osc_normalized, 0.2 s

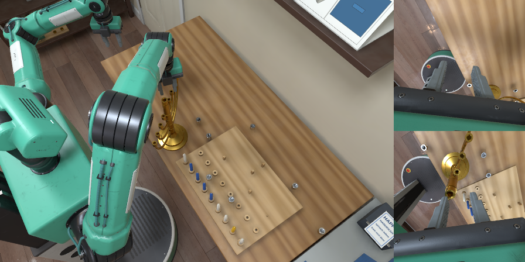R 476 75 343, 0 -1 -100, 95 -31 0, 37. L 444 451 284, 0 0 -100, 80 -60 0, 44. Base. Camera 226 -487 1146, 26 40 -88, 81 -59 -3

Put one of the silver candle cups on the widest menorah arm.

[0.256, -0.010, -0.122, 0.010, -0.008, 0.210, 0.25, 0.004, 0.001, -0.002, 0.000, 0.000, 0.000, 0.20, 0.000, 0.000, 0.000]
